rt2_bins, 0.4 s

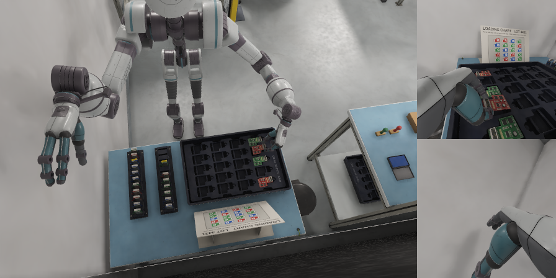R 930 -234 904, 81 0 -59, 59 -1 81, 119, tips 21 -14 152, 30 130 154, 6 130 154. L 563 498 79, 9 -58 -81, -99 -13 -2, 12, tips 23 -37 153, 24 -83 155, 9 -56 79. Base. Camera 1155 101 1582, -40 3 -92, 5 100 2

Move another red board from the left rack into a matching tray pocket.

0 128 128 128 128 128 128 0 128 128 128 128 128 128 128 128 128 128 125 115 130 126 129 255 128 128 128 128 128 128 128 128 128 128 128 128
